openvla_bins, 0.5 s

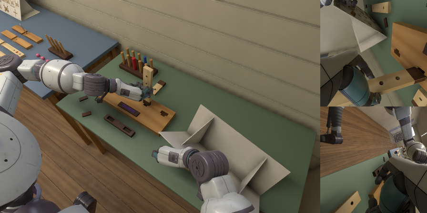R 47 196 746, 11 11 99, -98 -16 13, 25, tips 24 26 132, 25 90 135, 9 55 92. L -72 -97 906, 51 -36 78, -81 -50 31, 20, tips 21 -32 153, 23 -89 155, 9 -55 79. Base. Camera 1637, -3 -59 -81

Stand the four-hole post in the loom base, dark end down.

128 128 128 128 128 128 55 128 128 129 128 128 128 128 128 128 119 129 132 126 138 120 11 128 128 128 128 128 128 128 128 128 128 128 128
